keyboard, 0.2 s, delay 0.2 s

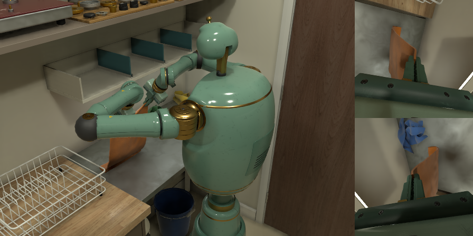R -154 744 1523, -50 79 36, 64 61 -46, 3. L -280 741 1361, -46 79 40, -60 -61 52, 3. Base. Camera 1919, 0 48 88, 100 1 0

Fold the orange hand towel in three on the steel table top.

R> d13 f18 s10 k5 l6 x2 L> d14 f17 s11 k5 l5 x2
